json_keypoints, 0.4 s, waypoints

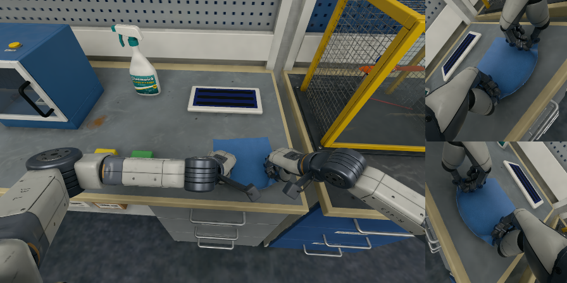R 391 -161 832, 0 0 -100, 84 55 0, 0, tips 17 49 117, 20 57 122, 4 63 123, -12 64 122, -27 67 109. L 376 -13 832, 0 0 -100, -93 37 0, 0, tips 17 -51 116, 20 -58 122, 4 -62 122, -12 -65 122, -27 -66 109. Camera 115 5 1337, 62 4 -78, 6 -100 0
{"right": {"points": [391.5, -161.2, 952.5, 383.1, -166.9, 832.5, 399.8, -156.0, 832.4], "thumb": [16.8, 49.4, 116.6], "index": [20.2, 57.4, 122.4], "middle": [4.1, 63.0, 122.8], "ring": [-12.4, 64.0, 121.9], "little": [-27.4, 66.5, 109.3]}, "left": {"points": [375.7, -13.8, 952.0, 366.8, -9.7, 832.0, 385.4, -17.1, 832.0], "thumb": [16.7, -50.9, 115.7], "index": [20.1, -58.5, 122.3], "middle": [4.1, -62.0, 122.4], "ring": [-12.4, -64.7, 121.7], "little": [-27.4, -66.2, 109.3]}}

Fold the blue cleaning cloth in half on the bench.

{"right": {"points": [392.3, -160.7, 950.4, 380.6, -168.4, 830.4, 404.0, -153.2, 830.4], "thumb": [15.3, 37.4, 122.9], "index": [20.4, 58.4, 124.0], "middle": [4.1, 63.1, 124.9], "ring": [-12.4, 58.6, 121.9], "little": [-27.5, 60.9, 109.3]}, "left": {"points": [376.2, -14.8, 950.3, 363.8, -9.3, 830.3, 389.1, -19.4, 830.3], "thumb": [15.7, -38.6, 122.2], "index": [20.3, -59.3, 123.5], "middle": [4.1, -62.4, 123.8], "ring": [-12.4, -59.1, 121.7], "little": [-27.4, -61.0, 109.3]}}
